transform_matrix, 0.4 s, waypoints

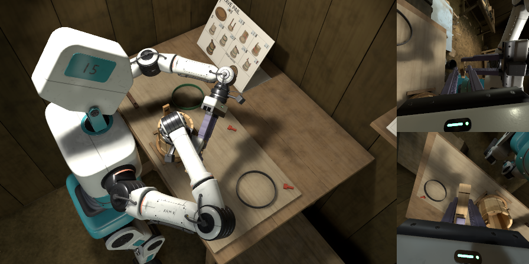R 312 -197 243, 25 -3 -97, -45 88 -15, 32. L 355 -171 262, -71 -46 -54, -54 -14 83, 30. Base. Camera 2 -705 1299, 30 47 -83, 84 -54 0
right matrix: -0.855 -0.454 0.253 0.312 -0.476 0.879 -0.033 -0.197 -0.207 -0.149 -0.967 0.243; gripper: 0.032
left matrix: 0.457 -0.539 -0.707 0.355 -0.877 -0.144 -0.458 -0.171 0.145 0.830 -0.539 0.262; gripper: 0.030
base: 0.000 0.000 0.000

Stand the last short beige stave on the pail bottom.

right matrix: -0.862 -0.441 0.250 0.312 -0.462 0.886 -0.030 -0.198 -0.209 -0.141 -0.968 0.242; gripper: 0.000
left matrix: 0.458 -0.539 -0.707 0.355 -0.877 -0.143 -0.459 -0.171 0.147 0.830 -0.539 0.262; gripper: 0.000
